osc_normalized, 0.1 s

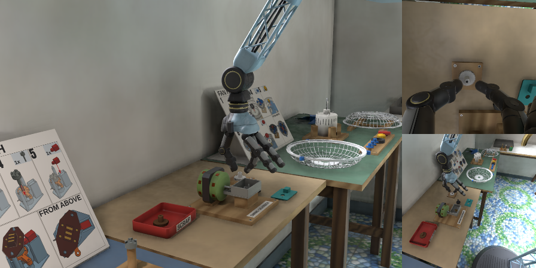R 624 -397 57, -3 0 -100, -100 0 3, 23, tips 0 -24 176, 30 125 157, 0 22 178, -30 124 157. Camera -22 808 480, 54 -81 -23, -84 -55 -2

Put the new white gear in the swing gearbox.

[0.000, 0.000, -0.006, 0.000, 0.000, -0.014, 0.69, 0.000, 0.000, 0.000, 0.000, 0.000, 0.000, 0.000, 0.000, 0.000, 0.000, 0.000, 0.000]
